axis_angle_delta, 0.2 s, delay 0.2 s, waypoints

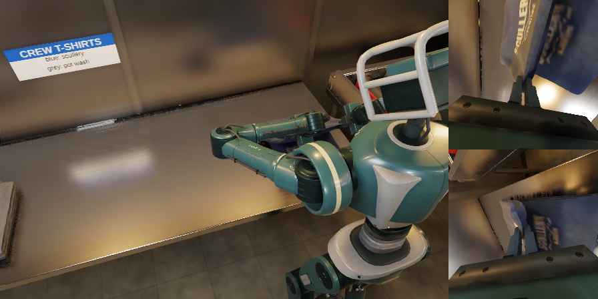R 420 -145 1005, 60 -3 -80, -80 5 -60, 8. L 433 63 1005, 60 -3 -80, -80 5 -60, 7. Base. Camera -391 584 1925, 66 -20 -72, -32 -95 -4

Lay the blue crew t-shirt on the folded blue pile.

right position: -1.6 0.1 -2.2; rotation: -0.21 0.83 0.52 0.7; gripper: 0.5
left position: -1.6 0.1 -2.0; rotation: -0.31 0.95 -0.01 0.6; gripper: 0.6
base: 0.0 0.0 0.0
